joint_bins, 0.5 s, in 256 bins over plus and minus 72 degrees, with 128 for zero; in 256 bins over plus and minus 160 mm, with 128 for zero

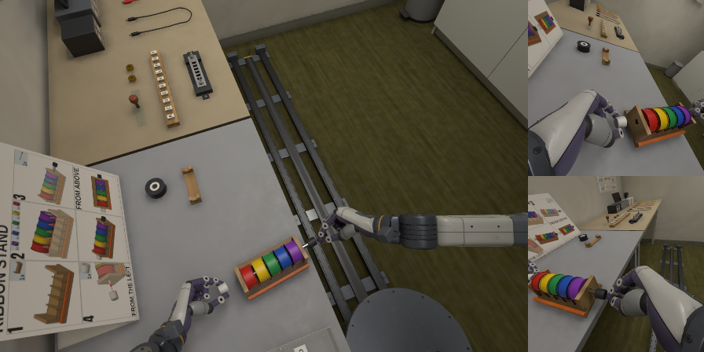R joints 5 7 -55 88 -18 -34 91, 421 140 42, 8 70 -71, 99 -11 0, 0, tips 16 47 123, 25 50 125, 7 50 125, -10 40 63, -21 39 57. L joints 22 55 -48 46 144 -60 -41, 461 420 45, -19 -78 -59, -98 11 17, 5, tips 16 -34 124, 16 -64 125, 7 -45 63, -10 -42 56, -22 -42 51. Torso joints 801. Base. Camera 300 373 814, 41 -24 -88, -56 -82 -4

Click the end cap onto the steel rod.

129 123 128 124 126 128 128 0 127 124 132 129 131 130 129 130 130 128 128 125 128 129 125 128 128 128 128 128 128 128 0 128 128 128 128 128 128 128 128 128 128 128 128 128 128 128 128 128 128 128
